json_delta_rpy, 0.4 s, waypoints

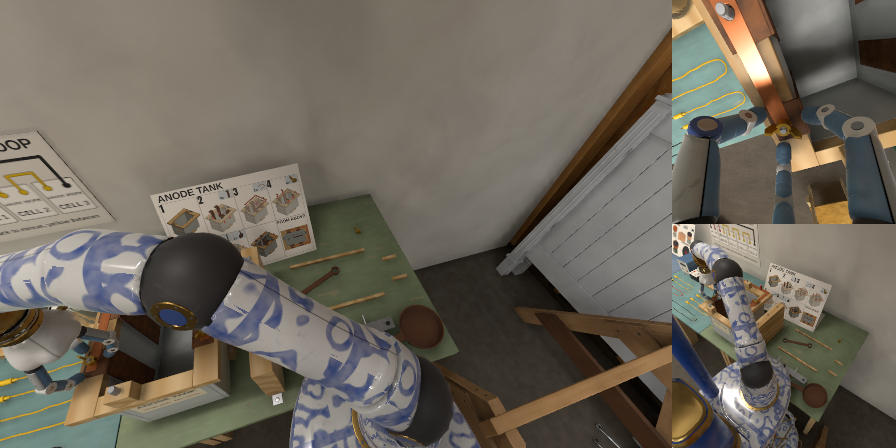R 299 525 225, 0 0 -100, -79 -61 0, 44, tips 0 -30 146, 26 15 146, -27 15 146. Base. Camera 16 128 773, 64 -19 -74, -29 -96 0

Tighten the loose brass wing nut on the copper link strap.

{"arm": {"position": {"x": 0.1, "y": 0.4, "z": 0.2}, "rotation": {"roll": 0.0, "pitch": 0.0, "yaw": 2.2}, "grip": 0.30, "thumb": {"thumb_x": 0.0, "thumb_y": 2.5, "thumb_z": 0.0}, "index": {"index_x": -2.0, "index_y": -1.5, "index_z": 0.0}, "middle": {"middle_x": 2.0, "middle_y": -1.0, "middle_z": 0.0}}}
